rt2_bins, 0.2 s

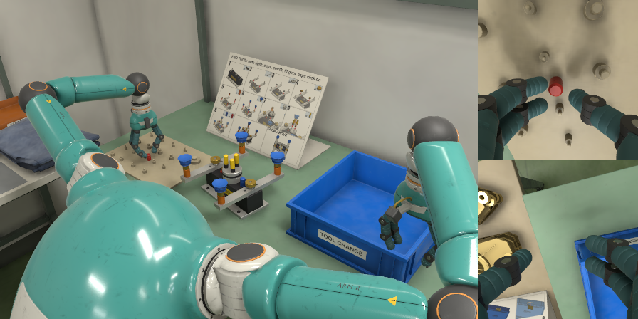R 368 -380 183, 0 0 -100, 15 99 0, 51, tips 0 -34 145, 12 34 147, -12 34 147. L 414 529 35, 0 0 -100, 97 -26 0, 19, tips 0 19 145, 12 -18 146, -12 -18 147. Camera -286 -602 774, 60 61 -52, 69 -72 -4

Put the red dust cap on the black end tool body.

0 128 128 128 128 128 128 153 128 128 128 128 128 128 128 128 128 128 128 122 128 128 128 215 128 128 128 128 128 128 128 128 128
